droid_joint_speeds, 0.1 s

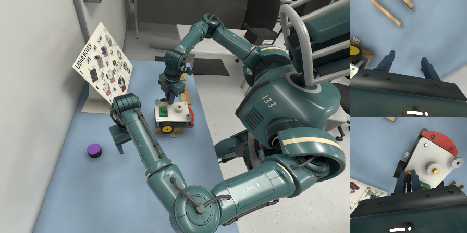R joints 105 29 -101 104 -78 83 -162, 431 -86 130, 0 0 -100, -82 58 0, 15. L joints 91 35 -86 86 90 -95 1, 521 174 123, 0 0 -100, 76 65 0, 70. Torso joints 377. Base. Camera 382 477 675, 1 -66 -75, -98 -15 12

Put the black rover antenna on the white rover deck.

[0.06, -0.01, -0.07, 0.01, 0.04, -0.07, 2.00, 1.00, 0.00, 0.01, 0.00, 0.01, 0.00, 0.00, 0.00, 0.37, 0.001, 0.000, 0.000, 0.00]
